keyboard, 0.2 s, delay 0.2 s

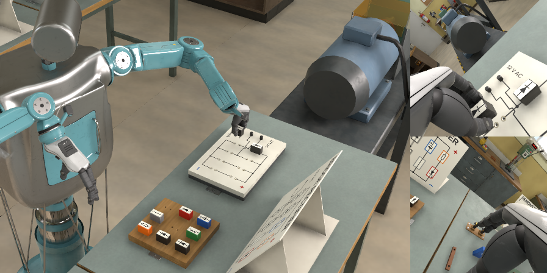R -269 993 1095, 0 100 0, 75 0 -66, 96, tips 15 -12 123, 21 106 124, 4 106 125. L 172 1200 1640, 0 100 0, -54 0 -84, 16, tips 15 -31 124, 21 -61 125, 5 -62 125. Base. Camera 1297, 3 60 80, 100 -5 0

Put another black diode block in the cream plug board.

L> a1 f5 x15
